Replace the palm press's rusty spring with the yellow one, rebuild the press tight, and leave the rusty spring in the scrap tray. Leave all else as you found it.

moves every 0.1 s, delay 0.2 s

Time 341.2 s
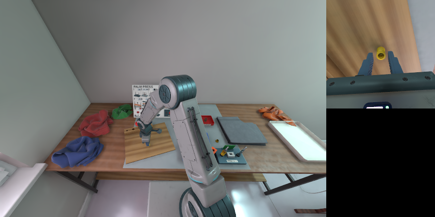C541 R475680355500600500499500400032e513547323 E500542

hold
R500501500
hold
hold
R500500500500500500468
hold
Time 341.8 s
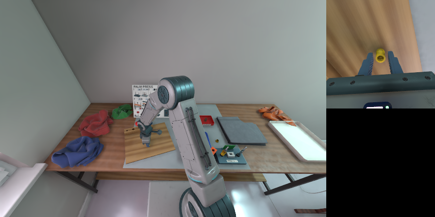C541 R475682354500600500499500400032e512549324 E500542

hold
hold
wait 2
R500487500
R500473500
R504461499
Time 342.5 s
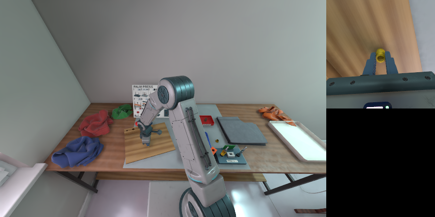C541 R475681354500600500499500400019e512549324 E500542

R511460498
R524467497
R537478495
R548486494
R553489494
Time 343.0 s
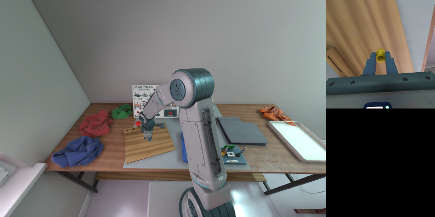C541 R482664354500600500499500400019e521539315 E500542

R555491493
R554491493
R554492493
R553492494
R554492494
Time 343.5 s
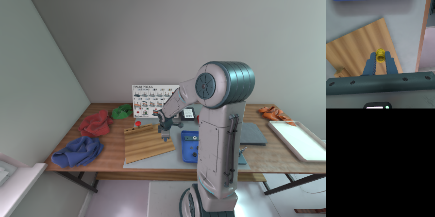C541 R508659351499600500499500400019e535531306 E500542

R554492495
R555491494
R555490493
R554489493
R553489493
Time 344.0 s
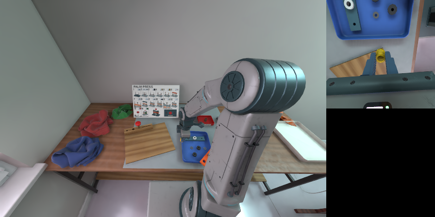C541 R536655348499600500499500400019e546527296 E500542

R554489495
R555491494
R554490495
R553489495
R553490495
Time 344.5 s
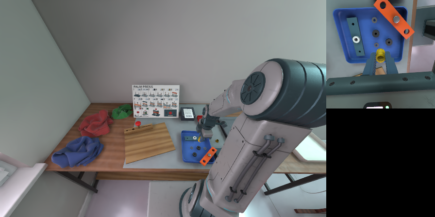C541 R564649345499600500499500400019e552525288 E500542

R554492493
R554493492
R554493491
R554496491
R555498492
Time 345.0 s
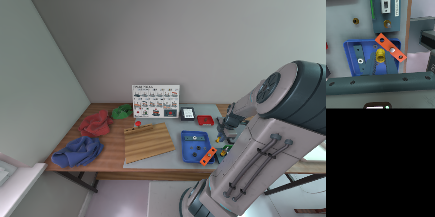C541 R591645342499600500499500400019e558526286 E500542

R554500492
R553500491
R553501490
R550502490
R534508494
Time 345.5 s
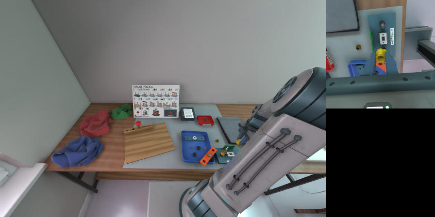C541 R618644337499600500499500400019e570529288 E500542

R514513498
R502511500
hold
hold
R499500500
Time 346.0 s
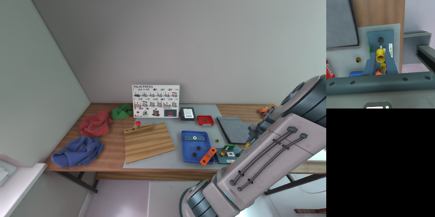C541 R630648335500600500499500400019e579533290 E500542

hold
R498502500
R498504500
R498508499
R499509499
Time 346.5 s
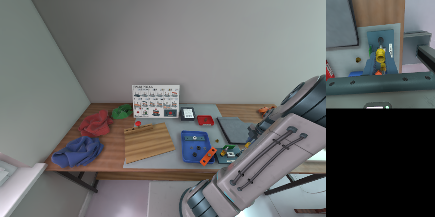C541 R630649335500600500499500400019e579534290 E500542

R500510500
R501509501
R501509501
R500509500
R499507499
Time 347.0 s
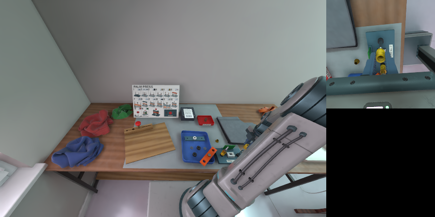C541 R629653335500600500499500400019e581535291 E500542

R499505500
hold
hold
hold
R501500499
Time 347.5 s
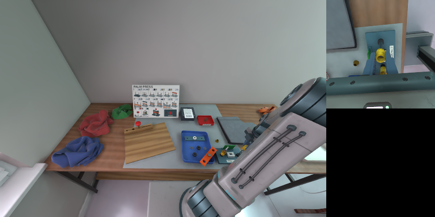C541 R629656335500600500499500400019e583536293 E500542

R501501499
R501503499
R501504499
R501505499
R500505499
R500505500
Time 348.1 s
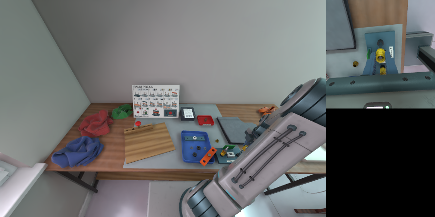C541 R630657335500600500499500400019e583536293 E500542

R500505500
R500505500
R500505499
R500503499
R500502499
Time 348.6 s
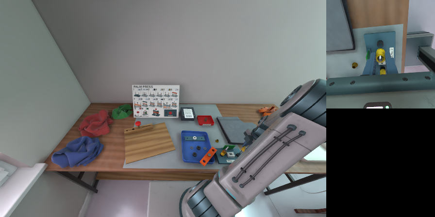C541 R630660335500600500499500400019e585537294 E500542

hold
hold
hold
R500503500
R500506500
R500509500
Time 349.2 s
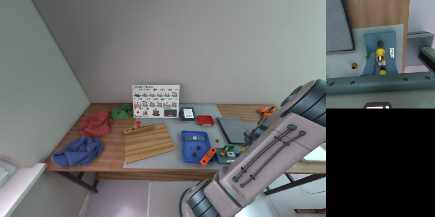C541 R630661335500600500499500400019e585538294 E500542

R500511500
R500512500
R500511500
R501511500
R501511500
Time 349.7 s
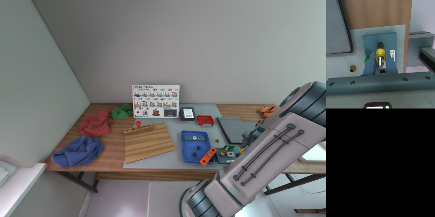C541 R630666335500600500499500400019e587540296 E500542

R500512500
R500511500
R500512500
R500512500
R501509501
